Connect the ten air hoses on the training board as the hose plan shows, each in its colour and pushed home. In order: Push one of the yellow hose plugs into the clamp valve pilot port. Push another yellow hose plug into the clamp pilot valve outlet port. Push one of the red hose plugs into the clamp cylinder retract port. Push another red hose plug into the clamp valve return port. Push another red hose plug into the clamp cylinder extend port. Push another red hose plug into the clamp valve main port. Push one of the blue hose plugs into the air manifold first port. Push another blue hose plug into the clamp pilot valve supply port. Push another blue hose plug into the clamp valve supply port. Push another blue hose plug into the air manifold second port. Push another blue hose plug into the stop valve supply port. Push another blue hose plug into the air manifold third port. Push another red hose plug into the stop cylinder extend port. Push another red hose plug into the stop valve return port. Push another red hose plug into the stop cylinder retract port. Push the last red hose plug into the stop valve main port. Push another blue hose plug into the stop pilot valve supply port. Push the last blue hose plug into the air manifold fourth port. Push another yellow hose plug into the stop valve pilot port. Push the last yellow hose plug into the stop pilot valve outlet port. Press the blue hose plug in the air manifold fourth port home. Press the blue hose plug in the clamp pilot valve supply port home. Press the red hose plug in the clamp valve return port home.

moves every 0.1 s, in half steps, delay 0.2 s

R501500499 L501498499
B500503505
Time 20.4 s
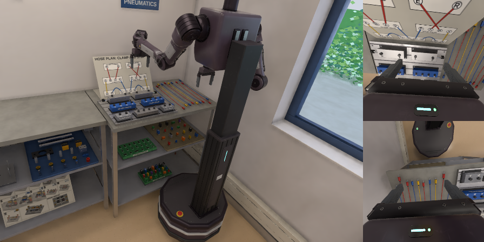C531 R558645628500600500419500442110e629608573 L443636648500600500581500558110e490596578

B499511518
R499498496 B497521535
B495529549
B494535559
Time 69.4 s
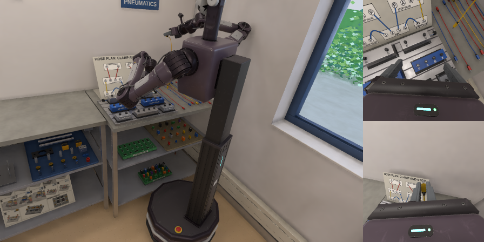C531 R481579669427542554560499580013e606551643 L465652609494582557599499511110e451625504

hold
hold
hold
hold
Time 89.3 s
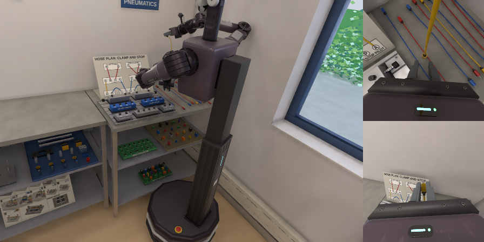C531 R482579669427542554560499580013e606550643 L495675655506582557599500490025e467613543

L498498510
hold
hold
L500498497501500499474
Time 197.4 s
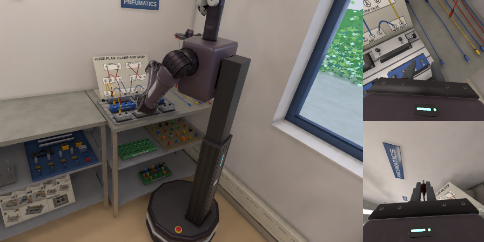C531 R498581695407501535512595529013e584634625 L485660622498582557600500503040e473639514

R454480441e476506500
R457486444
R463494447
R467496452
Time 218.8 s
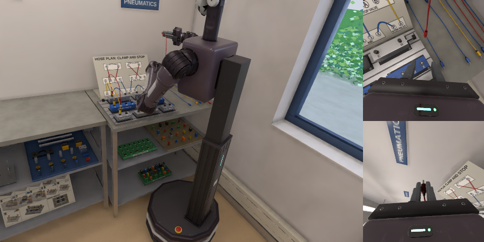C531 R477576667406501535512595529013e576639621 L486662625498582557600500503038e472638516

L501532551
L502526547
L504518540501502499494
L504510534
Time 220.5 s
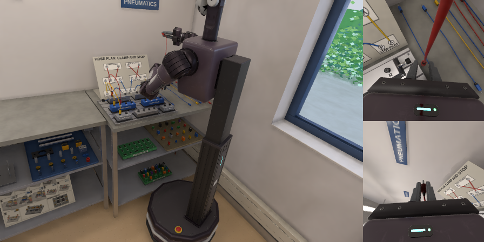C531 R477576667406501535512595529013e576639621 L485673653499582557600500502028e473626536

hold
hold
hold
hold
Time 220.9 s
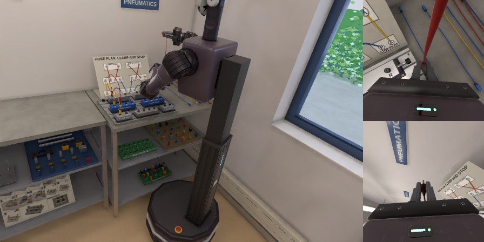C531 R477576667406501535512595529013e576639621 L485673653499582557600500502012e473626536

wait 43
R494504497499500499500 L499490490503498500500
R487512498497500497500e487500501 L496480484507494499500
R476522500497500494500 L491472476511492498500
R466532501496500490500 L486464467513490496500
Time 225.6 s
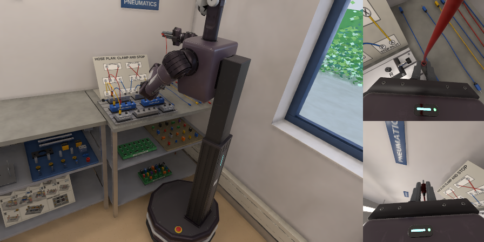C531 R476577667406502535513595529013e576639621 L485672652499581559600500503012e473626535

R456544502492500488500 L483456458514486495500
R448554499489500488500 L484452453516482496500
R439566493485498487500 L483454443516478496500e477518434
R433574486481498485500e462502494 L483458431517476495500
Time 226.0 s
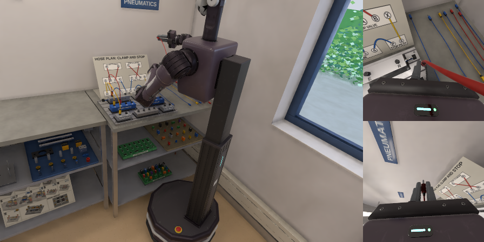C531 R467586669407510535519595524013e573638622 L482664645495575566599496512012e469632525

R432578476477500486500 L485466427514474495500
R434576466474500486500 L485472427509474495500
R435576459471500483500 L487480430504476496500
R438574456468500483500 L489488432503476497500
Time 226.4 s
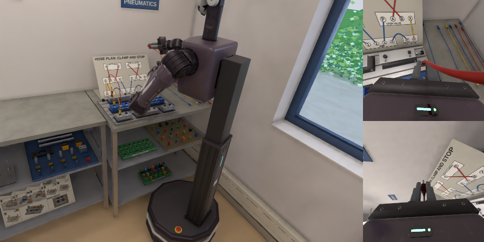C531 R452602665408525531529595509013e566639621 L478655630485567572595490530012e464635509

R444568457468502486500e446502482 L487496436501476499500
R450562454468502486500 L487498439499478499500
R455558454468502486500 L490502439496478498500
R461554454468502486500 L493506442496480498500
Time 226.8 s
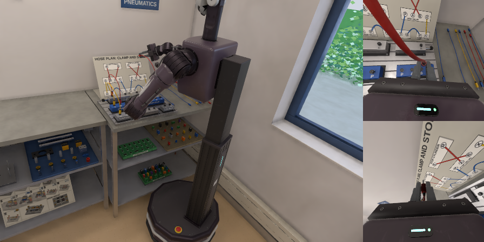C531 R438618657412542523540590486013e556640618 L475653616473567569588487546012e461636496

R464554452468502486500 L491506446494480500500
R467554452467504484500 L488508446494480500500
R469548455467504484500e449492474 L487510447494482500500
R472544455468504486500 L485510451492482500500
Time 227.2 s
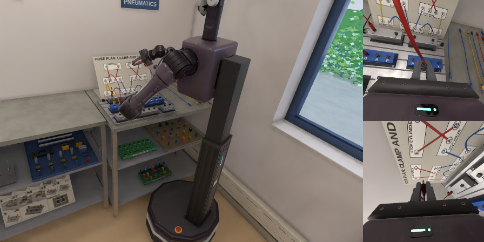C531 R429631647418556512549579463013e545639614 L473654603464570562579488560012e457633489

R479540457468506486500 L482512454492482500500
R485540457470506485500 L481510455492484500500
R488538460470506485500 L476510457492484500500
R492536461468508483500 L475510458492484500500
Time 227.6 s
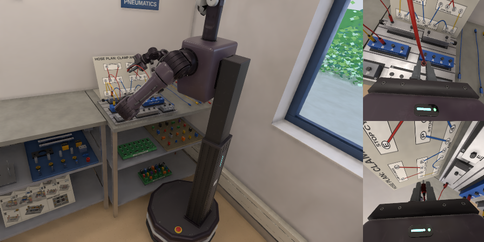C531 R423641638425566500555561443013e535637608 L469657593456573553570491571012e454630485

R495532462470510482500 L469506460492484500500
R496530463472512482500 L466502463493486498500
R501528466472512482500 L465498465493486498500
R507528466472512482500e471486475 L463496463493486498500
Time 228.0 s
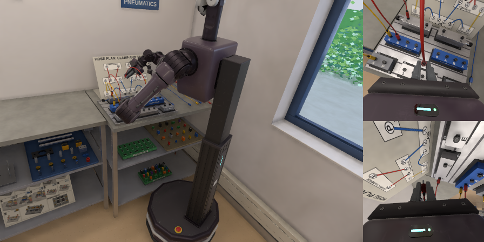C531 R420649631434574488557539427013e527635603 L462659584451576542561496579012e456631479

R510528469475516482500 L459496464494488497500
R514526474475516482500e484490488 L459496467494488497500
R515520481478516482500e487488504 L466496474494488497500
R513516485482514484500 L472494485494490497500
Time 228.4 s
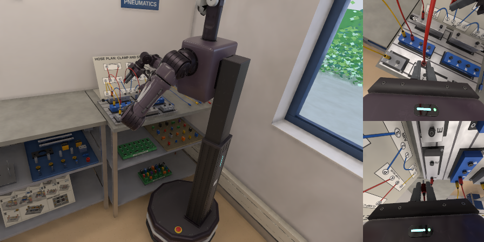C531 R421656624443579479552515416013e522632597 L453658576450580534553498584012e463634472

R510522491488510490500e502500509 L476492492
R509530492493506495500 L482492492
R509530495 L490494493500498500500
R504524496
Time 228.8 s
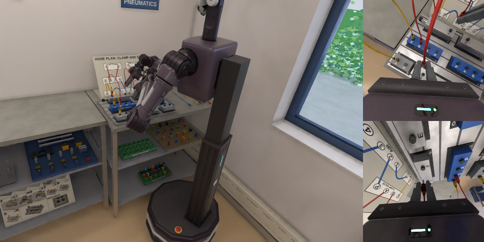C531 R423661621449582474544500410013e520631597 L446657573450582528549500587012e469638471

R503514500 L501498499
hold
R503498500
hold
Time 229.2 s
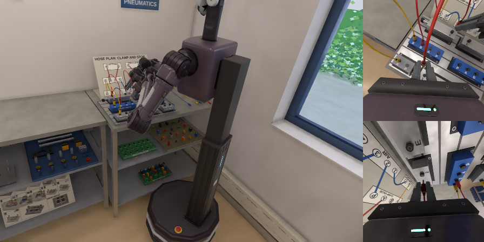C531 R423666621449582474544499410013e523633598 L445657572450582528548499588012e470638471

hold
hold
L504498502
R504496499
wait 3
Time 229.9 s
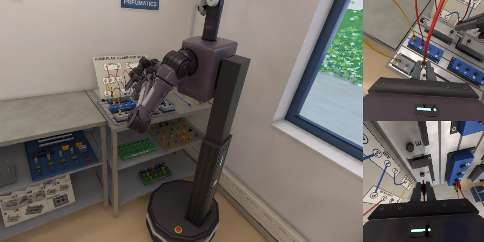C531 R423666621448582474544499410013e524633597 L446657572450582528548499588012e470638471

R503500500
R501506501
R500508500
R500508500
R501508501
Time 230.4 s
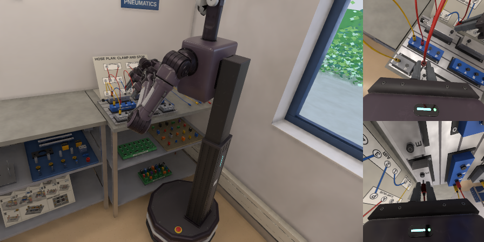C531 R423667621449582474544499410013e524633598 L446657572450582528548499588012e470638471

R503508500
R501508499
R501508499
R501506499
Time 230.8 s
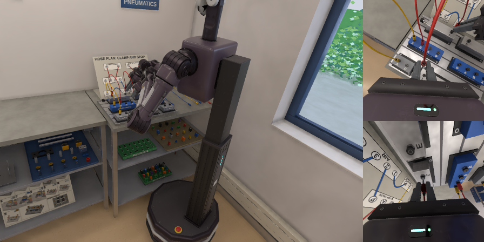C531 R423669621449582474544499410013e525634599 L446657572450582528548499588012e470638471

R501504499
R501504499
R503506497
R503508497
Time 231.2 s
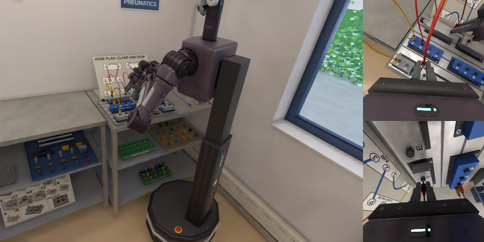C531 R423670621448582474544499410013e525634599 L446657572450582528548499588012e470638471

R503508497
R503508497
R504510499
R504508499
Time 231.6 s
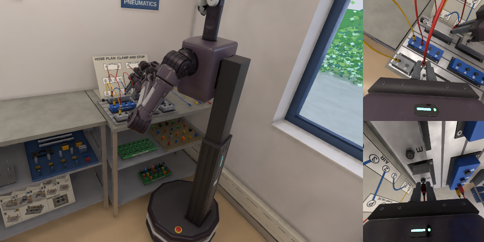C531 R423672621448581474544500410013e526635599 L446657572450582528548499588012e470638471

R501498499500500500500
hold
hold
hold
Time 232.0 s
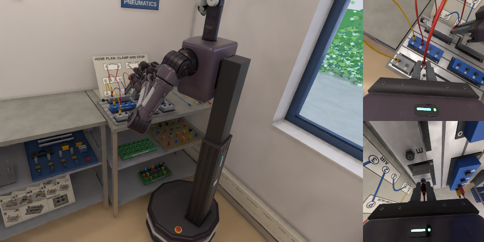C531 R423672621448581474544500410013e527635599 L446657572450582528548499588012e470638471

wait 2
R501498499500500500500
R501500499
R501502499
R501506499
R503510500
R503514500
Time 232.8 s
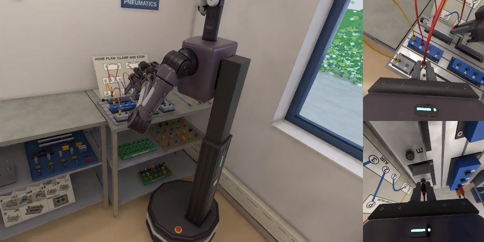C531 R423672621448582474544500410013e526635599 L446656572450582528548499588012e470638471

R503516500
R503518500
R501520499
R503520497
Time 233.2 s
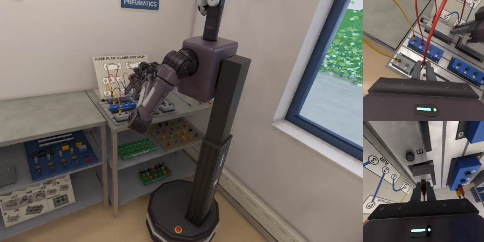C531 R423673621447581474544500410013e527635600 L446656572449582528548499588012e470638471

R504516499
R504520499
R504524499
R500500500500500500500
R501500499500500497500
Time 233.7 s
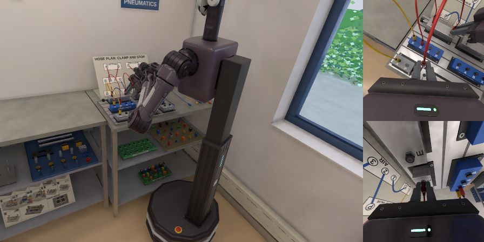C531 R423673621447581474544500410013e527635600 L446656572450582528548499588012e470638471

hold
hold
hold
hold
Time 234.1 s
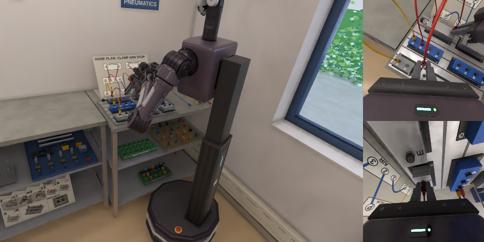C531 R423674621448581474544499410013e527635600 L445657573450582528548499588012e470639471

hold
R503498497500500497500
hold
R503496497500500500500
R503494497
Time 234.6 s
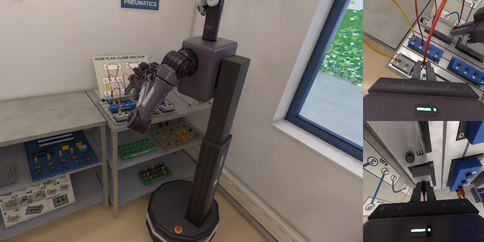C531 R423674621448582474544500410013e527635600 L446657572450582528548499588012e470638471

R503492497
R503490497
R503488497
R503496497
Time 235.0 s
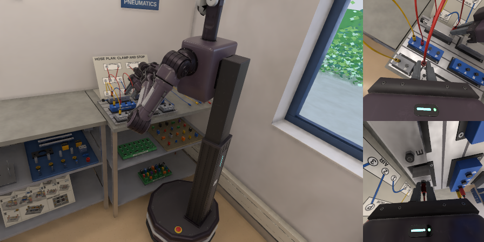C531 R423674621449582475544500410013e527635600 L445657573450582528548499588012e470638471

hold
hold
hold
hold
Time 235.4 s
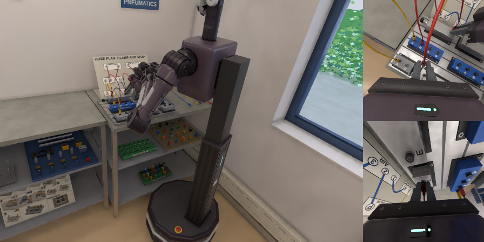C531 R423673621448582475544500410013e527635600 L446656572450582528548499588012e470638471

hold
R504496496500500500515
R504496496500500500509
hold
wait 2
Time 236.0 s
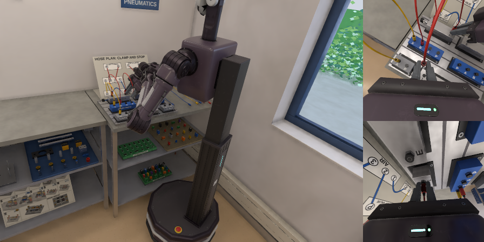C531 R423673621448582475544500410013e527635599 L445657573450582528548499588012e470638471

R503500500
hold
Re502494528
Re508490550
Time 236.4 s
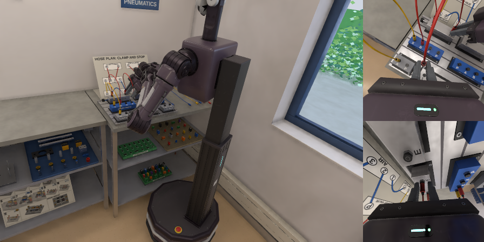C531 R423673621448582475544500410022e527635599 L446657572450582528548499588012e470638471

Re509488554
Re509486551
Re508482550
R501496499e506480548
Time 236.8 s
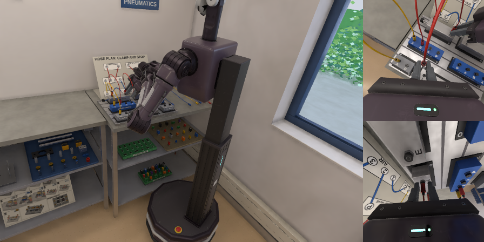C531 R423673621449582475544500410022e529634607 L446657572450582528548499588012e470638471

Re505478547
Re505476547
Re505472544
R506494500e504472540
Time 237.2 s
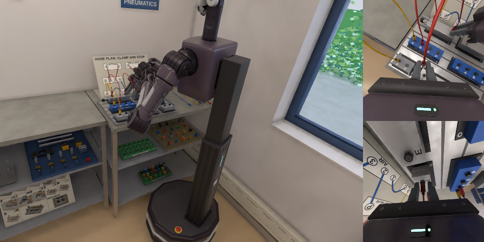C531 R423673621449582475544500410022e532631617 L446657572450582528548499588012e470638471

R511482503
R518466508e506488521
R525450512
R532444517501498501500
